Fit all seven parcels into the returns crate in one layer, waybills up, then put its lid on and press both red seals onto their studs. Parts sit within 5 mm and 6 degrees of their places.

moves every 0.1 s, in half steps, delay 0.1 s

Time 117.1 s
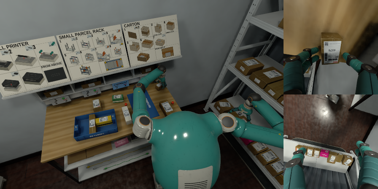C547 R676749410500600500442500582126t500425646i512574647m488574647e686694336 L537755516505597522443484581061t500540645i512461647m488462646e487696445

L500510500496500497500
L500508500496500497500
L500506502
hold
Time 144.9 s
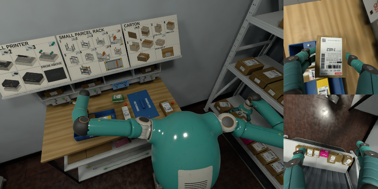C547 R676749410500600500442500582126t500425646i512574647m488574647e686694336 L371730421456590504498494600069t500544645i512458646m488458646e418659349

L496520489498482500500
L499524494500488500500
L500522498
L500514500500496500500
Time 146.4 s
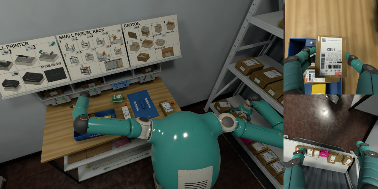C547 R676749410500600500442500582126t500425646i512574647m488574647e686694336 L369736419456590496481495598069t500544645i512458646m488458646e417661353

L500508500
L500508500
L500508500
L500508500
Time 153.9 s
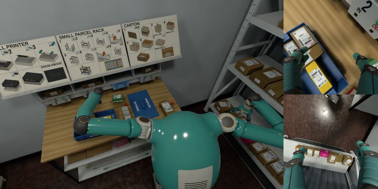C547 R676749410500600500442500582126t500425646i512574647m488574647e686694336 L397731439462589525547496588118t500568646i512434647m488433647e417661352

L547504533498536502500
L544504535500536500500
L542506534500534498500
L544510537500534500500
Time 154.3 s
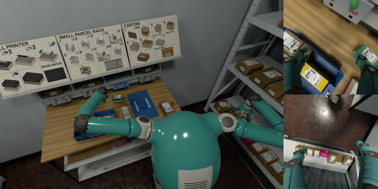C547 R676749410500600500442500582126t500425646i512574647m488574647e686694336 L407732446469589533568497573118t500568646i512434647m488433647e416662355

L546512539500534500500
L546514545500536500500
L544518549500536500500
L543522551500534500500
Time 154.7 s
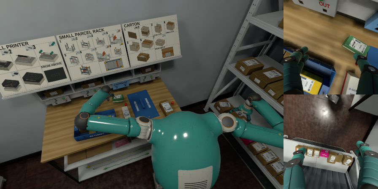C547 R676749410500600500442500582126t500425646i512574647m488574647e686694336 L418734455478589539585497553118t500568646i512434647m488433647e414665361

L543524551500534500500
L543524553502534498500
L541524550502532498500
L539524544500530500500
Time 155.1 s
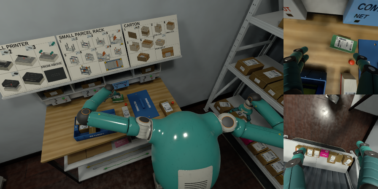C547 R676749410500600500442500582126t500425646i512574647m488574647e686694336 L427739466489589544596497529118t500568646i512434647m488433647e413669371

L532520536500526500500
L523514529500518500500
L517508519500512500500
L508504510
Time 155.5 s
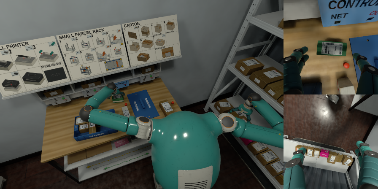C547 R676749410500600500442500582126t500425646i512574647m488574647e686694336 L435743474498589545599497511118t500568646i512434647m488433647e413674379

hold
L500500500
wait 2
L500504502500502500500
L499506504
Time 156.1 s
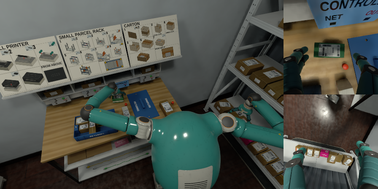C547 R676749410500600500442500582126t500425646i512574647m488574647e686694336 L436744475499589545600497508118t500568646i512434647m488433647e413675380

L499512504
L499514506
L499518506
L501522508
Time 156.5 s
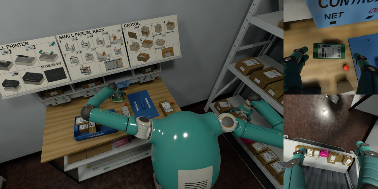C547 R676749410500600500442500582126t500425646i512574647m488574647e686694336 L436746476499589545600497508118t500568646i512434647m488433647e413676381

L501524508
L500524510
L499522508
L501518506
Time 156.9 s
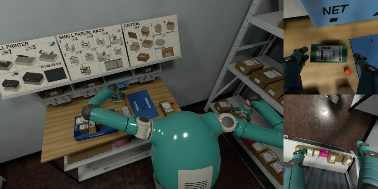C547 R676749410500600500442500582126t500425646i512574647m488574647e686694336 L436751478499589545600497508118t500568646i512434647m488433647e414678384

L499512504
L500508502
L500504502
hold
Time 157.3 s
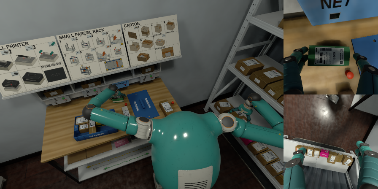C547 R676749410500600500442500582126t500425646i512574647m488574647e686694336 L436754479499589545600497508118t500568646i512434647m488433647e414679385

L500500500
hold
Lt500495500i500503500m500504500
L496500497t500494500i500504500
L493502495m500504500
Li500504500m500504500
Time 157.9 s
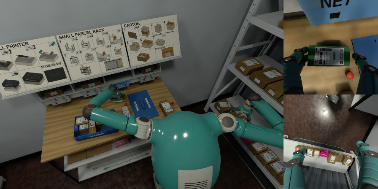C547 R676749410500600500442500582126t500425646i512574647m488574647e686694336 L435754479499589545600497508111t500564646i512436647m488436647e414679385

Lt500499500i500504500m500504500
Lt500498500m500504500
Lt500497500i500504500m500504500
Lt500497500i500504500m500504500
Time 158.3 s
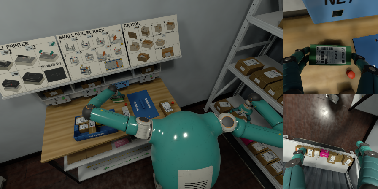C547 R676749410500600500442500582126t500425646i512574647m488574647e686694336 L435754478499589545600497508103t500561646i512441647m488441647e414679384

Lt500497500i500504500m500504500
Lt500499500i500504500m500504500
Lt500495501
Lt500483501i500512501m500512501
Lt500470500i500520501m500521501
Lt500469499i500523500m500524500
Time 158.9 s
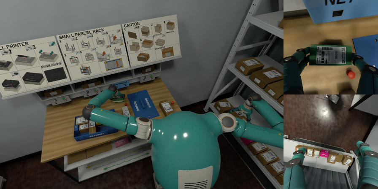C547 R676749410500600500442500582126t500425646i512574647m488574647e686694336 L435754478499589545600497508096t500557646i512444647m488445647e414679384

Lt500468497i500526499m500526499
hold
hold
Lt500469498
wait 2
L500492498
L499482494500498500500
L498472489
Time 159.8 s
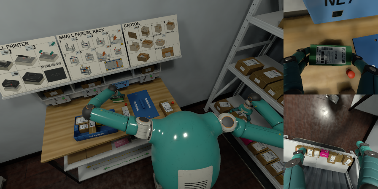C547 R676749410500600500442500582126t500425646i512574647m488574647e686694336 L435753478499589545600497508095t500557645i512445647m488445647e414679384

L498468487500496500500
L497462483500492500500
L494456477500488500500
L493456472500482500500
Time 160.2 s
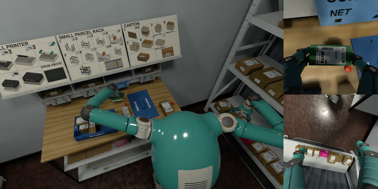C547 R676749410500600500442500582126t500425646i512574647m488574647e686694336 L434746475497589545599497512095t500557645i512445647m488445647e413676381

L492458468500478500500
L490460466500474500500
L488462465500472500500
L486464465500470500500
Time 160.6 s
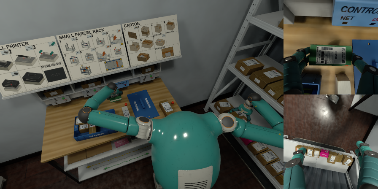C547 R676749410500600500442500582126t500425646i512574647m488574647e686694336 L432737468489589544596497529095t500557645i512445647m488445647e413671374

L488464465500470500500
L486470465500470500500
L485478469500470500500
L483486472500470500500
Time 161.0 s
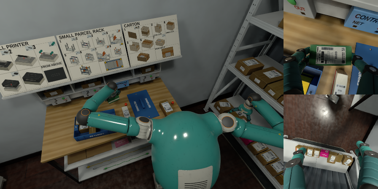C547 R676749410500600500442500582126t500425646i512574647m488574647e686694336 L428730460480589541587497550095t500557645i512445647m488445647e414667368

L481490472500468500500
L480494474498468500500
L482494476498468500500
L482496476500468502500
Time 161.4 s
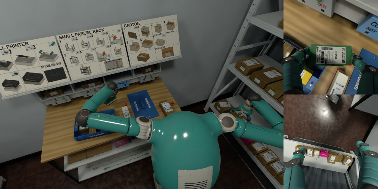C547 R676749410500600500442500582126t500425646i512574647m488574647e686694336 L424729455471589534573497569095t500557645i512445647m488445647e414666365

L480496474500468502500
L480496474500468500500
L480496476500468500500
L480496476500468500500
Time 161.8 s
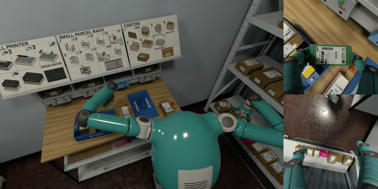C547 R676749410500600500442500582126t500425646i512574647m488574647e686694336 L420728449463589527554497584095t500557645i512445647m488445647e414665365

L480496474500466500500
L480496474500466500500
L480496474500468502500
L480496476500468502500e498508502
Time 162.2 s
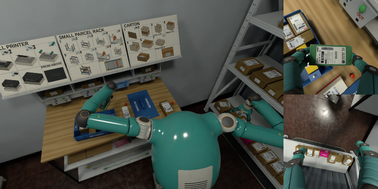C547 R676749410500600500442500582126t500425646i512574647m488574647e686694336 L415727443458589517532497595095t500557645i512445647m488445647e414665364

L480496478500468500500
L480496478500468500500
L478498476500468500500
L480498476500468500500
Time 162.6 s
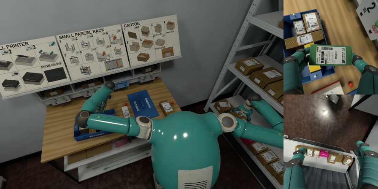C547 R676749410500600500442500582126t500425646i512574647m488574647e686694336 L411726438454589506509497600095t500557645i512445647m488445647e414666364

L482498476500468500500
L482496476500468500500
L480496476500468500500
L478498474500468502500
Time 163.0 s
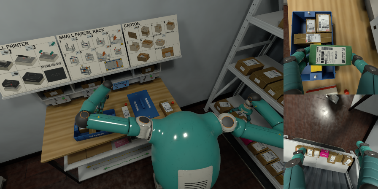C547 R676749410500600500442500582126t500425646i512574647m488574647e686694336 L406726433454589496485497599095t500557645i512445647m488445647e414666363

L479500472500468502500
L481498472500468500500
L481498472500468500500
L479500472500466500500
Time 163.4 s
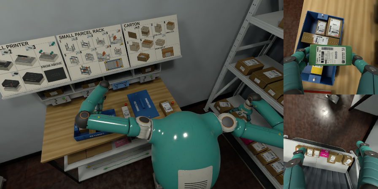C547 R676749410500600500442500582126t500425646i512574647m488574647e686694336 L402726427456589485462496592095t500557645i512445647m488445647e414665362

L479502470500466500500
L479500470500468500500
L479500470500468500500
L477500471500468500500
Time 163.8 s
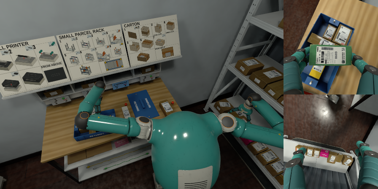C547 R676749410500600500442500582126t500425646i512574647m488574647e686694336 L398726420461589475440497580095t500557645i512445647m488445647e415665361

L475500471500468500500
L477500469500468500500
L479500470500468500500
L477500471500468500500
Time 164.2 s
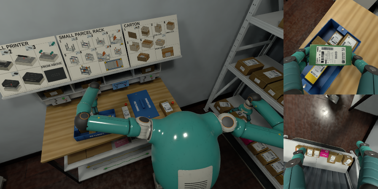C547 R676749410500600500442500582126t500425646i512574647m488574647e686694336 L393726414469589467423497563095t500557645i512445647m488445647e415664359

L477502471500468500500
L477502471500468500500
L477500471500468502500
L475500469500468502500e499504494
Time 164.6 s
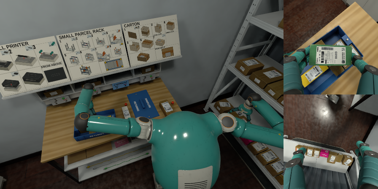C547 R676749410500600500442500582126t500425646i512574647m488574647e686694336 L388726407478589460410497543095t500557645i512445647m488445647e415663358

L475502469500468500500
L477502471500468500500
L479502472500468500500
L479502472500468500500
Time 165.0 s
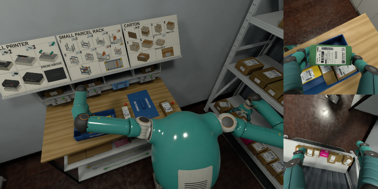C547 R676749410500600500442500582126t500425646i512574647m488574647e686694336 L383727401487589456402496520095t500557645i512445647m488445647e415664357

L477502471500468500500
L477502471500470500500
L480502474500470502500
L482508476500474502500
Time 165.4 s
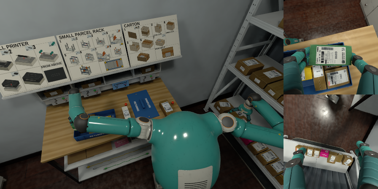C547 R676749410500600500442500582126t500425646i512574647m488574647e686694336 L378727395498589454400497497095t500557645i512445647m488445647e415664357

L484516479500478500500
L488522486500484500500
L494522491500490500500
L497520495
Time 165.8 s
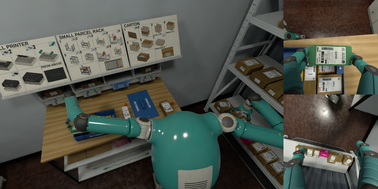C547 R676749410500600500442500582126t500425646i512574647m488574647e686694336 L375731391505589454402496482095t500557645i512445647m488445647e415664357

L499514496500498500500
L498508500
hold
hold
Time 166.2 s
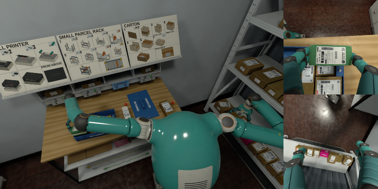C547 R676749410500600500442500582126t500425646i512574647m488574647e686694336 L375734390506589455402496481095t500557645i512445647m488445647e415665358

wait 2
L502502500
L502504502
L502504502
L502506502
L502508502
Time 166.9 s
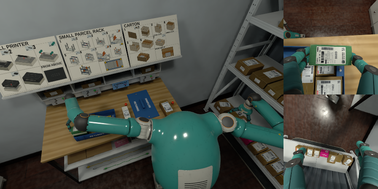C547 R676749410500600500442500582126t500425646i512574647m488574647e686694336 L375735391506589455402496481095t500557645i512445647m488445647e415665358

L499508504502498500500
L499508504
L500506502
L500504500
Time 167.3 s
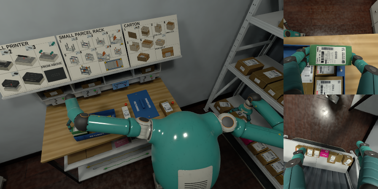C547 R676749410500600500442500582126t500425646i512574647m488574647e686694336 L375736391506589455402496480095t500557645i512445647m488445647e414665359

L500502500
hold
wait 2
L500500500
L500502500
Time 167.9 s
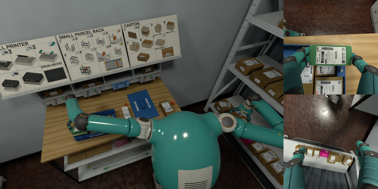C547 R676749410500600500442500582126t500425646i512574647m488574647e686694336 L375737391506589455402496480095t500557645i512445647m488445647e414665359

L500504500
L502506500
L502508500
L500510500
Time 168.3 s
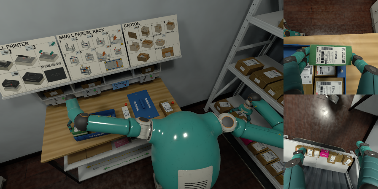C547 R676749410500600500442500582126t500425646i512574647m488574647e686694336 L375738391506589455402496480095t500557645i512445647m488445647e414665359

L498510502
L498508502
L500508500
L500508500
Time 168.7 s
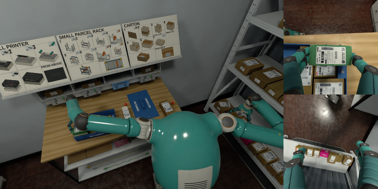C547 R676749410500600500442500582126t500425646i512574647m488574647e686694336 L375740391506589455402496480095t500557645i512445647m488445647e414666360

L500508500
L498510500
L500510500
L500508500
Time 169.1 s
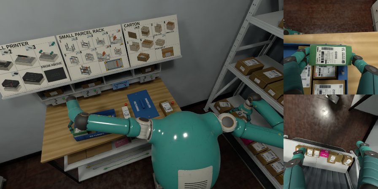C547 R676749410500600500442500582126t500425646i512574647m488574647e686694336 L375743391506589455402496480095t500557645i512445647m488445647e414666361

L502508500
L502510500
L502510500
L500508500
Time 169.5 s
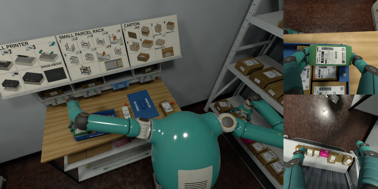C547 R676749410500600500442500582126t500425646i512574647m488574647e686694336 L375745391506589455402496480095t500557645i512445647m488445647e414667361

L500506500
L500506500
L500504500
L500500500
hold
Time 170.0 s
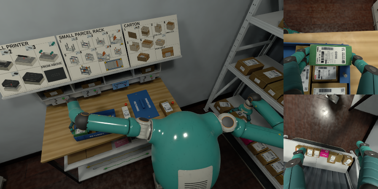C547 R676749410500600500442500582126t500425646i512574647m488574647e686694336 L375746391506589455402497480095t500557645i512445647m488445647e414667362

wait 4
Lt500476500i500519500m500519500
Lt500492501i500506501m500506501
Lt500501500i500499500m500499500
Lt500502500i500498500m500498500
Lt500503500i500497500m500497500
Lt500503500i500496500m500496500
